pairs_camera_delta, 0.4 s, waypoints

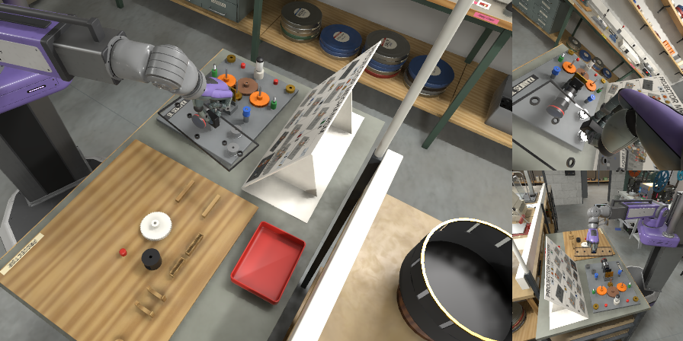R -108 -138 908, -2 63 78, 65 -58 49, 11, tips 15 33 122, 23 60 122, 6 59 123, -8 29 64, -17 31 56. Base. Camera 842, 6 -56 -83

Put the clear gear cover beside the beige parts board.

position x=-19 y=+109 z=-62 rotation rx=-1.7 ry=+0.5 rz=+2.7 grip=-11 thumb thumb_x=+0 thumb_y=+16 thumb_z=-6 index index_x=-1 index_y=-5 index_z=-1 middle middle_x=-1 middle_y=-7 middle_z=-3 ring ring_x=+0 ring_y=-1 ring_z=-1 little little_x=+1 little_y=+0 little_z=+0 | base forward=+0 left=+0 turn_left=+0.0
